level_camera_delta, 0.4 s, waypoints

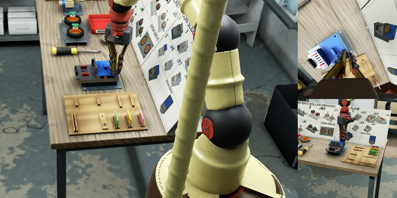R -23 1031 1565, 0 100 0, 97 0 -25, 8. Base. Camera 1113, 6 60 80, 100 -10 0

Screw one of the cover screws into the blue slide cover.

R504499499500553500499 B500500500
